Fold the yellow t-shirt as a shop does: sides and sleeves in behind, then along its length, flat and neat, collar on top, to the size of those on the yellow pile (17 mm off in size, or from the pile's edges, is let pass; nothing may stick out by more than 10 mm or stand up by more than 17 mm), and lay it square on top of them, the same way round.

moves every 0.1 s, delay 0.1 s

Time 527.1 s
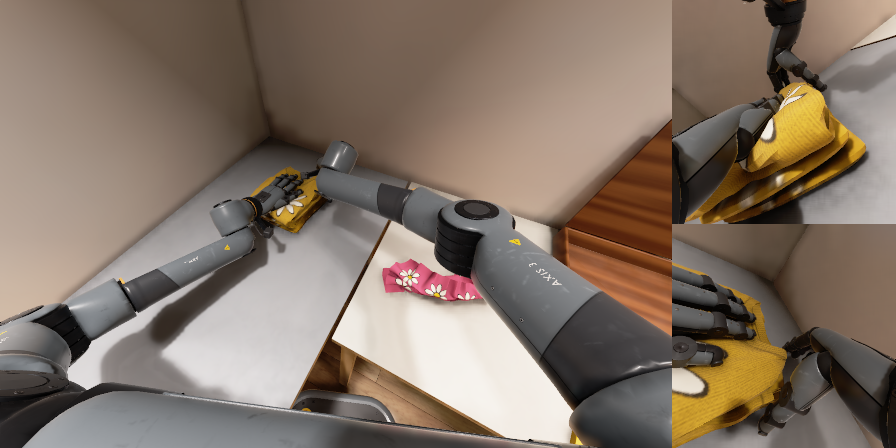C551 R490642403498600508476492597096t517487622i529604624m506607625r482607621e547575304 L460650383518592536460540418028t557397574i533358597m506347601r478356596e395597272

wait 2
Lt501500500
L500501501
L501501502t501500500
L502500503
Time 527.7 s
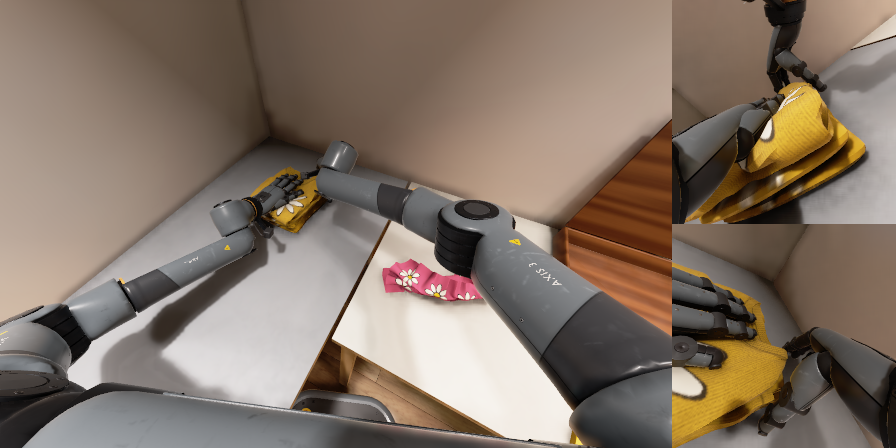C551 R490642403498600508476492597096t517487622i529604624m506607625r482607621e547575304 L460650383518592536460540418029t559397574i533357596m506347601r478356597e395597272

L502500503
L502501504
L501501504t498499499
L501500503
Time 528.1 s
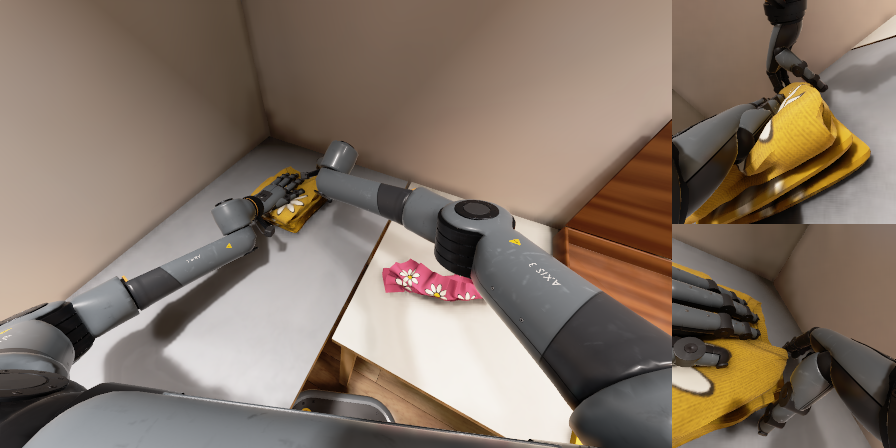C551 R490642403498600508476492597096t517487622i529604624m506607625r482607621e547575304 L460650384518592536460540418029t559397574i533357596m506347601r478356597e396597273

L501500503
L502500503
L502500503
L502500503
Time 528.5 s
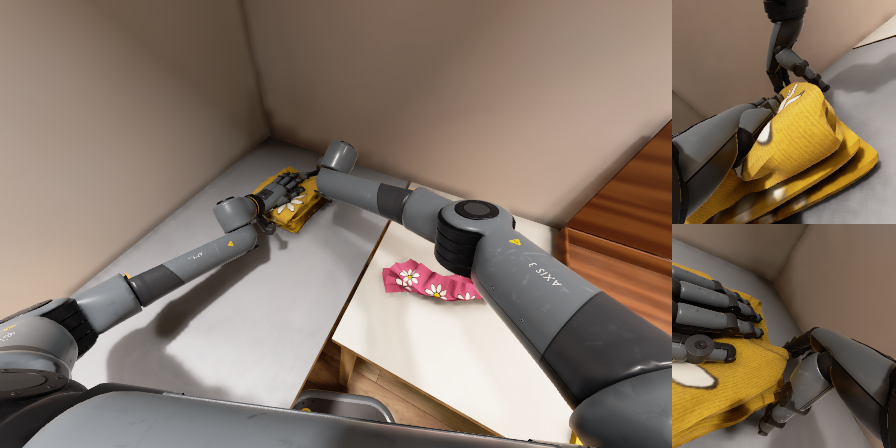C551 R490642403498600508476492597096t517487622i529604624m506607625r482607621e547575304 L461650385518592536460540418028t557396573i533357596m506347601r478356597e396597275

L502500504t500500501
hold
L501500503
L501500504
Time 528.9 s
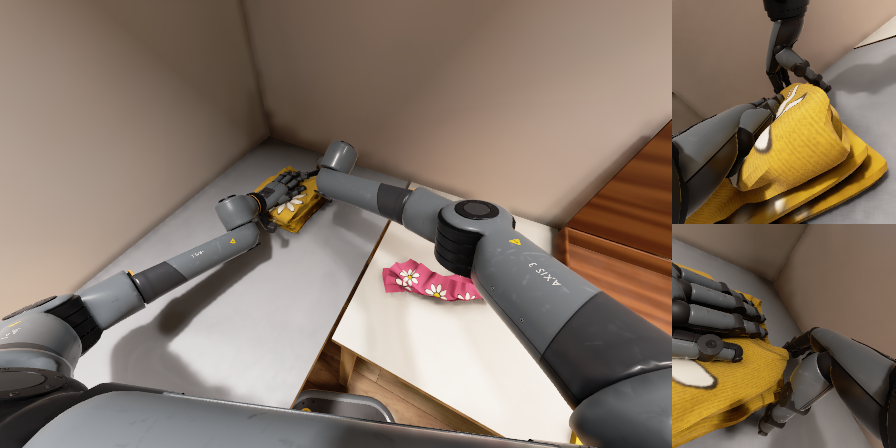C551 R490642403498600508476492597096t517487622i529604624m506607625r482607621e547575304 L462650386518592536459540418028t558397574i533357596m506347601r478356597e397597276

L502500504t501500500
L502500503
hold
hold
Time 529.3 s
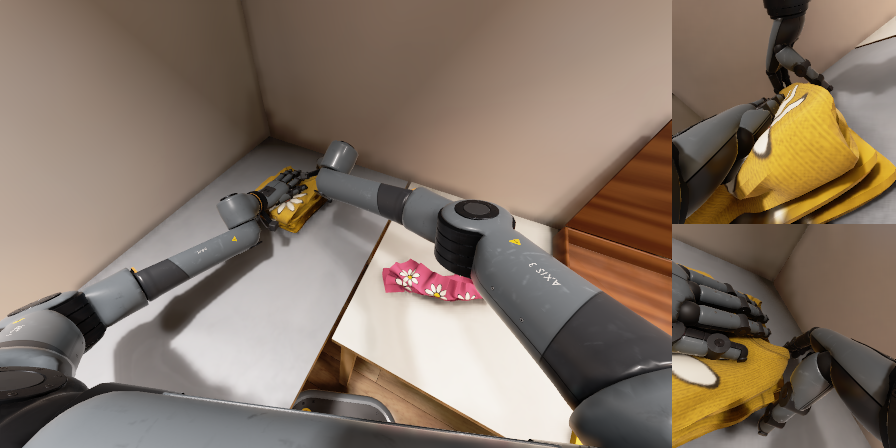C551 R490642403498600508476492597096t517487622i529604624m506607625r482607621e547575304 L462650388518592536459540418029t560397574i533357596m506347601r478356597e398597277

L500494500t498499500
L500488499499500501500
L500485499
L499487499498500501500t500501500
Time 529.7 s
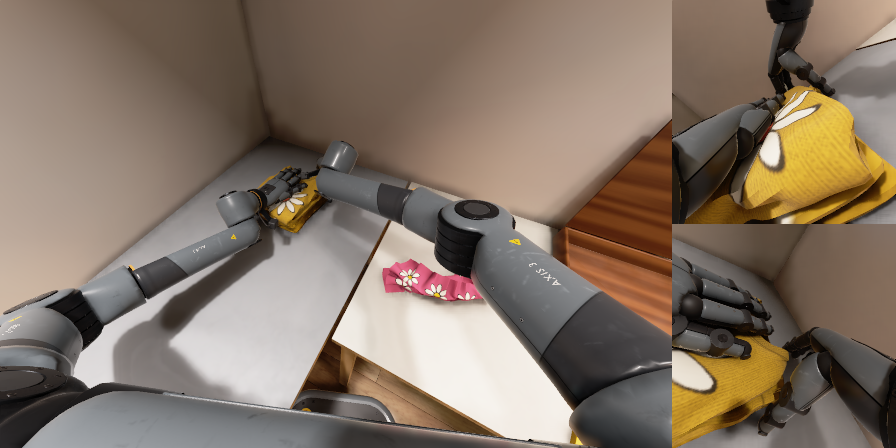C551 R490642403498600508476492597096t517487622i529604624m506607625r482607621e547575304 L462648388518592535459539418028t559397574i533357596m506347601r478356597e397595278

L498488498t501501500
L498489497498500501500t499500500
L498491497
L498492496498500501500t499499500e493487503
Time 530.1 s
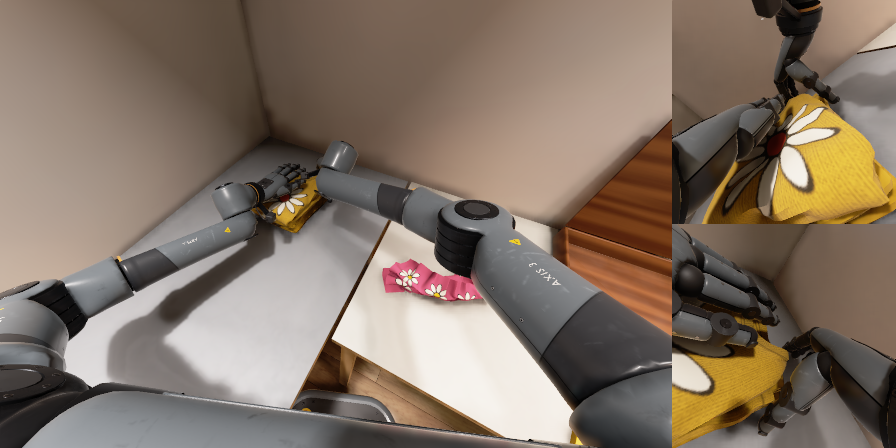C551 R490642403498600508476492597096t517487622i529604624m506607625r482607621e547575304 L461642387516593533459537417029t559397574i533357596m506347601r478356597e394590279

L495494494498500501500e491486500
L494495491498500501500
L492497487498500501500
L490496484497500501500t501500500
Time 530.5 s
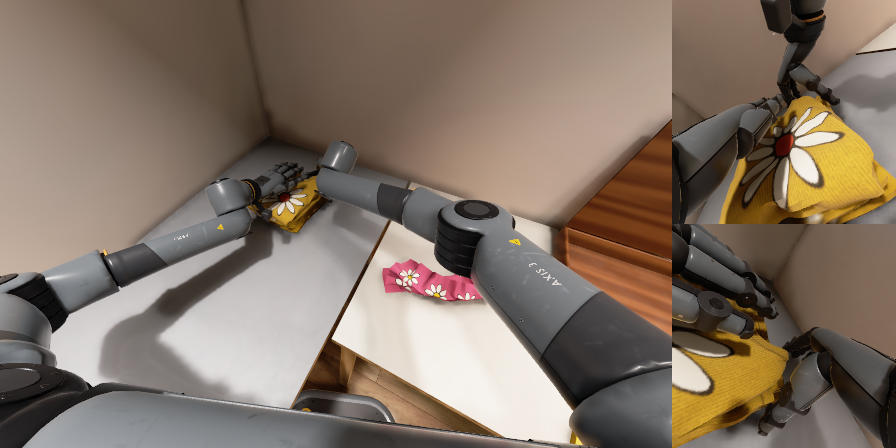C551 R490642403498600508476492597096t517487622i529604624m506607625r482607621e547575304 L459640384515594530459534416028t558397574i533357596m506347601r478356597e390585279

L489497482497500501500
L489497482498500501500
L491498485498500501500
L494499489498500501500
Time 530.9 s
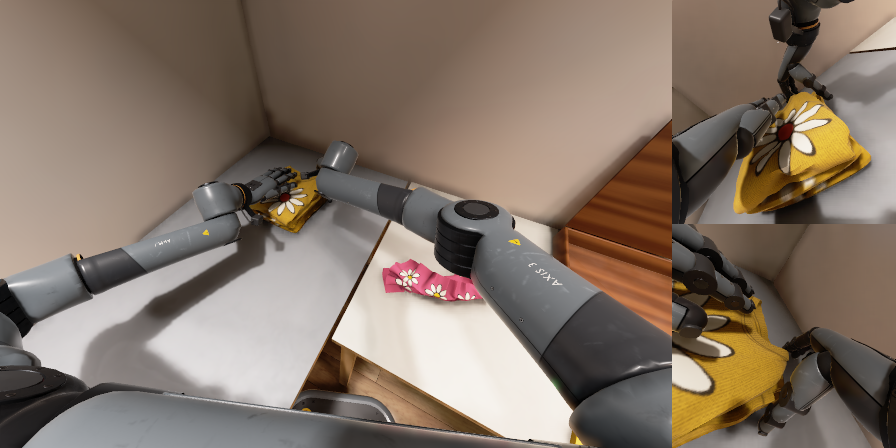C551 R490642403498600508476492597096t517487622i529604624m506607625r482607621e547575304 L455639377513595527458530414029t560398574i533357596m506347601r478356597e385581274

L496502493t498499500
L497504496499500501500
L497506497
L498509497499500500500t501500500
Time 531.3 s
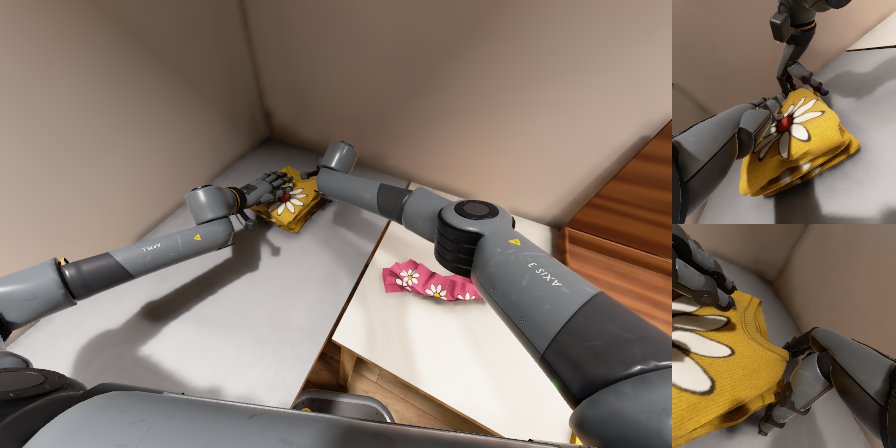C551 R490642403498600508476492597096t517487622i529604624m506607625r482607621e547575304 L453639373512596525458528414028t559397574i533357596m506347601r478356597e383579272

L499511498499500500500
L499511498
L500510499t499500500
L500509499
